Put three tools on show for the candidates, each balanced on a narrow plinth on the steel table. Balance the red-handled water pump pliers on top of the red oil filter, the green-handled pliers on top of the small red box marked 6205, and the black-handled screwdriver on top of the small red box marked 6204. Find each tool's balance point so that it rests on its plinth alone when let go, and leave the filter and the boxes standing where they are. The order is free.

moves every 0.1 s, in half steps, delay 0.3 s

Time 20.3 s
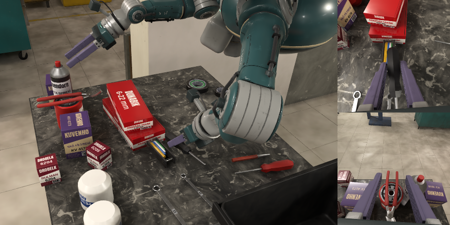C534 R431604469420554475470500595048e531572505 L507644428458574552577500564027e531565353

L393470482499474503500
L391472483501472502500
L393480482500474500500
L393486482500474500500
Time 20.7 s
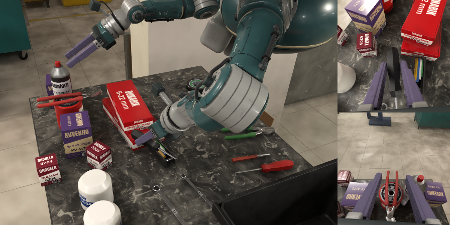C534 R431604469420554475470500595048e531572505 L485638424450575544566500576027e525560354

L403494486500476500500
L418500488500480500500
L438504488500484500500
L460504491500490500500
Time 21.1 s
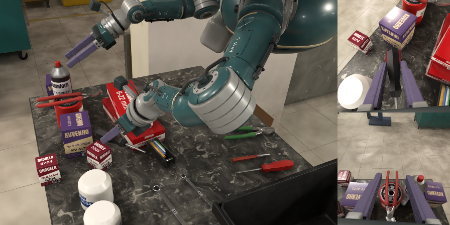C534 R431604469420555475470500595048e531572505 L462634420442574534550500586027e521564356

L480504496501494502500
hold
hold
hold
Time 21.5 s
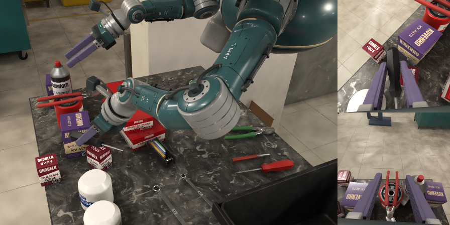C534 R431604469420555475470500595048e531572505 L449634418439575527540499592027e518570361

hold
L485502496500498500500
L467504492500496500500
L445506489500494500500
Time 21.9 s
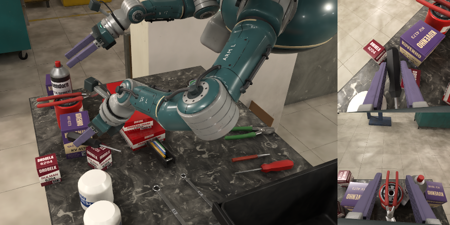C534 R431604469420555475470500595048e531572505 L448634418438574527539499592027e518571361

L430510486500492500500
L420512484500488500500
L420512484500488500500
L433512487498490501500
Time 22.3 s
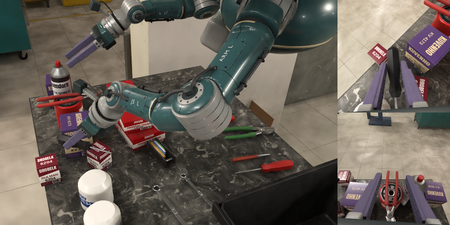C534 R431604469420555475470500595048e531572505 L440635416438574525536499593027e516573364

L449514488498494501500
L471522492
L487528496500498500500
L497526499
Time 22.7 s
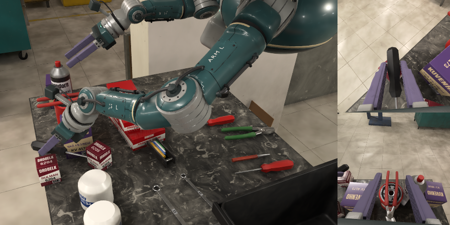C534 R431604469420555475470500595048e531572505 L425638413436574520530500595027e509576373

L500518500
L502512499
L500504500500500500514
L500500500500500500508
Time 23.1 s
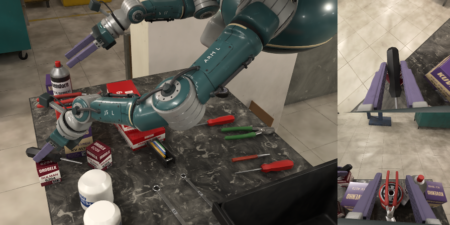C534 R431604469420555475470500595048e531572505 L422643413436574519529499596027e507579377

hold
hold
hold
hold
hold
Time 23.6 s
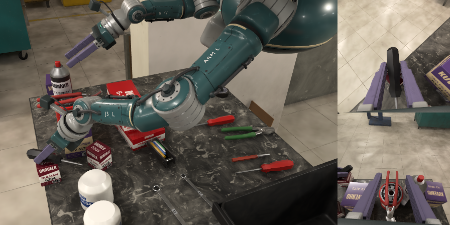C534 R431604469420555475470500595048e531572505 L422644413436574519528500596027e507579378

hold
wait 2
L500484500
L503464501
L510448502501502502500
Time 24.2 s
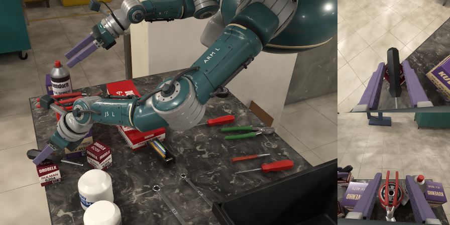C534 R431604469420555475470500595048e531572505 L422644413436574519528500596035e507579378

L524444504502506504500
L556456510501514506500
L584470516503522510500e550472435
L607482522506530513500
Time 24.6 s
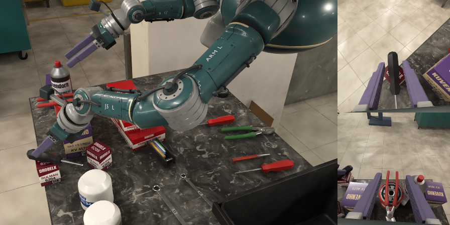C534 R431604469420555475470500595048e531572505 L424636413435574520529499596035e508577375

L614486526506534513500
L617490528507536510500
L613494528506538508532
L600500526505538506500
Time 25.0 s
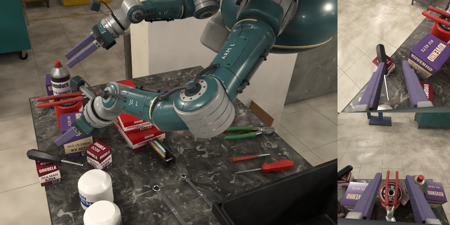C534 R431604469420555475470500595048e531572505 L441630416434568532544500590035e516570362

L584502525504534504500
L576504522505532502500
L577506524505534502500
L581510522503538501500
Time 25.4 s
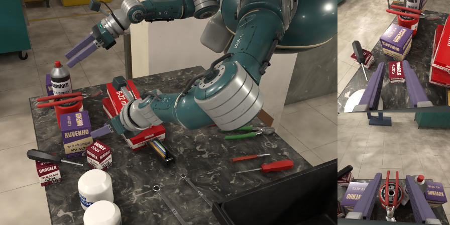C534 R431604469420555475470500595048e531572505 L462629421441563550565501576036e524560354

L581512522503540501500
L579512523503540501500
L576512522501542502500
L576512522500542500500
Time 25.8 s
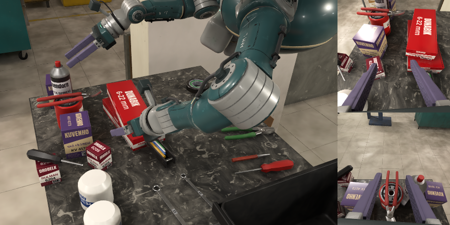C534 R431604469420555475470500595048e531572505 L478630426454561565582500558067e528557352

L572512522500542500500
L568514524499542498500e496512504
L565514523499542498500e487512506
L565514523497542499500
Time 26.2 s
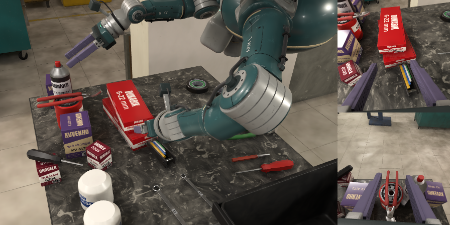C534 R431604469420555475470500595048e531572505 L494632431474560576595500532067e532559351

L565514523497542499500
L564512524497542499500
L561512523497540499500
L561514523496540502500
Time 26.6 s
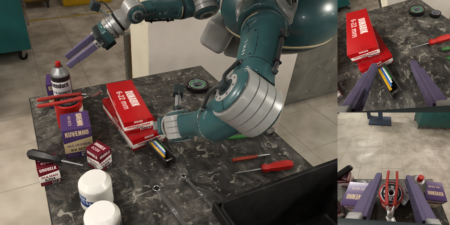C534 R431604469420555475470500595048e531572505 L508635435498561580600500503067e530561352

L559514524496542502500
L556512523496542500500
L555512524496542500500
L555510524496540502500
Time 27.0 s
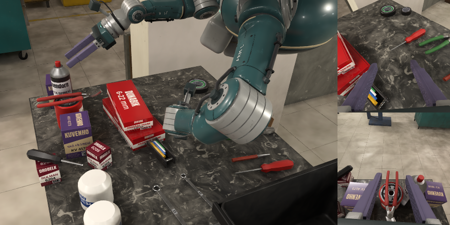C534 R431604469420555475470500595048e531572505 L520638440520562576597501474067e528567354

L552510523496540502500
L552510523495540503500
L550510524496540504500
L550510524496542504500
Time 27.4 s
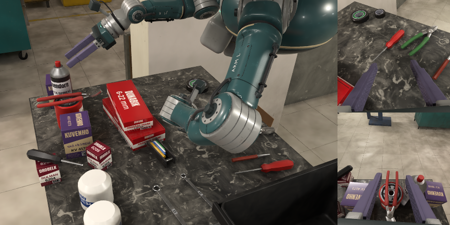C534 R431604469420555475470500595048e531572505 L532640445540565565585501447067e527576359

L548510525496542504500
L547508526496540504500
L546506524497540504500
L546506524498540505500
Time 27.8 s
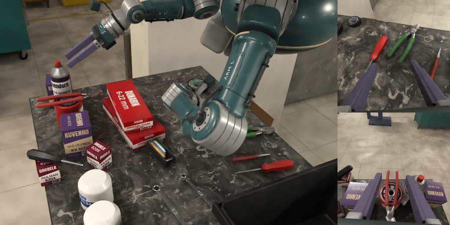C534 R431604469420555475470500595048e531572505 L542643450555568549566501425067e525586368

L544508525496540506500
L542508526496540506500
L539506525496538506500
L535504521498532505500
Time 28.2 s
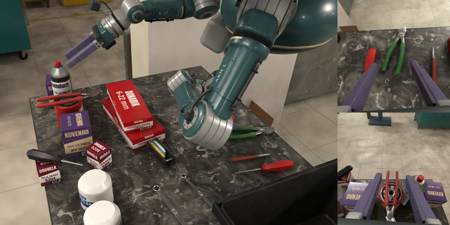C534 R431604469420555475470500595048e531572505 L551644455564571531542501409067e522594381

L525504514497524504500
L516502510499516503500
L509500504
L504500503500502500500
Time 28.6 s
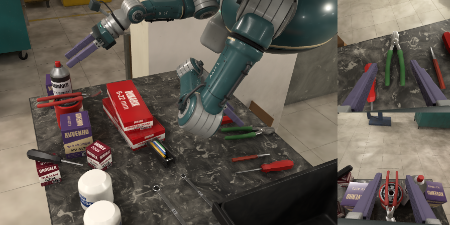C534 R431604469420555475470500595048e531572505 L559645460566574512518500402067e520598396

hold
L500500500
hold
L506508499
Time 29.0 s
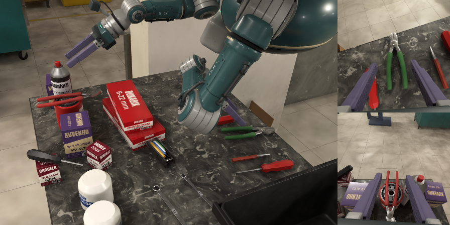C534 R431604469420555475470500595048e531572505 L561646461566574509513500401067e520599400

L515522499
L524538499
L530548498
L533550499
